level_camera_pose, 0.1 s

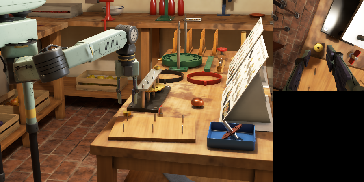R -43 532 1646, 0 100 0, 99 0 17, 42. Base. Camera 603, 0 29 96, 100 1 0
R489633661500600500599500517042 B500500500

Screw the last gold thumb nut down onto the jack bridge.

R489635661500600500599500517042
